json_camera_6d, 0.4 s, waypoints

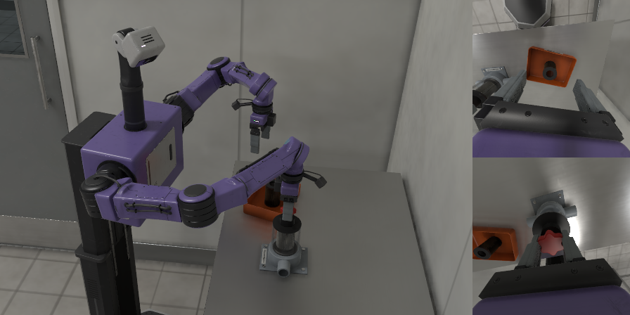R 156 162 1658, -2 84 55, -18 54 -82, 42. L 82 -52 1883, -2 84 55, 37 -50 78, 94. Base. Camera 1238, 2 -84 -55
{"right": {"position": [0.156, 0.162, 1.658], "rotation": [0.984, 0.113, -0.137, -0.177, 0.538, -0.824], "gripper": 0.042}, "left": {"position": [0.082, -0.052, 1.883], "rotation": [-0.927, -0.220, 0.303, 0.374, -0.502, 0.779], "gripper": 0.094}, "base": [0.000, 0.000, 0.000]}

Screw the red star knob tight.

{"right": {"position": [0.156, 0.163, 1.660], "rotation": [0.869, 0.285, -0.404, -0.494, 0.470, -0.731], "gripper": 0.032}, "left": {"position": [0.082, -0.052, 1.883], "rotation": [-0.927, -0.219, 0.304, 0.375, -0.503, 0.779], "gripper": 0.094}, "base": [0.000, 0.000, 0.000]}
